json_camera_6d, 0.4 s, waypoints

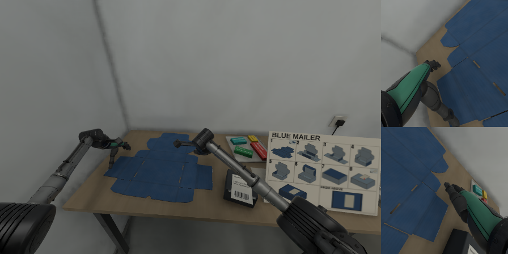R 60 187 613, 9 93 35, 14 -36 92, 30, tips 55 104 75, 27 144 97, 4 153 102, -17 145 97, -40 123 85. L -378 170 690, -3 91 42, -13 41 -90, 96, tips 15 31 112, 21 -124 112, 4 -125 113, -13 -125 109, -29 -119 91. Base. Camera 1290, 2 -87 -50
{"right": {"position": [0.060, 0.187, 0.613], "rotation": [-0.987, 0.031, 0.157, 0.136, -0.361, 0.922], "gripper": 0.030, "thumb": [0.055, 0.104, 0.075], "index": [0.027, 0.144, 0.097], "middle": [0.004, 0.153, 0.102], "ring": [-0.017, 0.145, 0.097], "little": [-0.040, 0.123, 0.085]}, "left": {"position": [-0.378, 0.170, 0.690], "rotation": [0.991, 0.082, -0.107, -0.131, 0.414, -0.901], "gripper": 0.096, "thumb": [0.015, 0.031, 0.112], "index": [0.021, -0.124, 0.112], "middle": [0.004, -0.125, 0.113], "ring": [-0.013, -0.125, 0.109], "little": [-0.029, -0.119, 0.091]}, "base": [0.000, 0.000, 0.000]}

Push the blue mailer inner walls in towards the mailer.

{"right": {"position": [0.063, 0.215, 0.625], "rotation": [-0.986, 0.027, 0.164, 0.145, -0.351, 0.925], "gripper": 0.029, "thumb": [0.055, 0.104, 0.075], "index": [0.027, 0.144, 0.097], "middle": [0.004, 0.153, 0.102], "ring": [-0.017, 0.145, 0.097], "little": [-0.040, 0.123, 0.085]}, "left": {"position": [-0.378, 0.170, 0.690], "rotation": [0.991, 0.082, -0.107, -0.132, 0.415, -0.900], "gripper": 0.096, "thumb": [0.015, 0.032, 0.111], "index": [0.021, -0.125, 0.112], "middle": [0.004, -0.125, 0.113], "ring": [-0.013, -0.125, 0.109], "little": [-0.029, -0.121, 0.088]}, "base": [0.000, 0.000, 0.000]}
